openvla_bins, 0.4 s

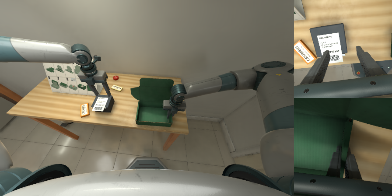R 161 132 699, 0 61 79, 100 6 -5, 10. L -280 -26 623, 0 61 79, 100 6 -4, 70. Base. Head 0 52. Camera 1468, 0 -61 -79

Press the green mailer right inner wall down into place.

128 128 128 128 128 128 36 128 128 128 128 128 128 139 128 128 128 128 128
